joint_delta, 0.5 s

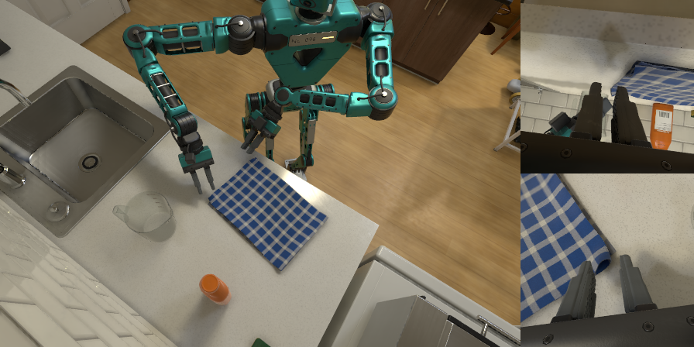R joints 75 95 -89 118 71 -36 -160, 449 -405 47, 65 14 -75, 20 -98 -1, 30. L joints 81 -9 -102 105 -155 62 -101, 331 -250 49, 47 -66 -59, 82 58 0, 16. Torso joints 212. Camera 865 -345 933, -44 12 -89, 19 98 4

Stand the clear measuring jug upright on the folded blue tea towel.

R509440522444531429483500 L524572514619503556529500
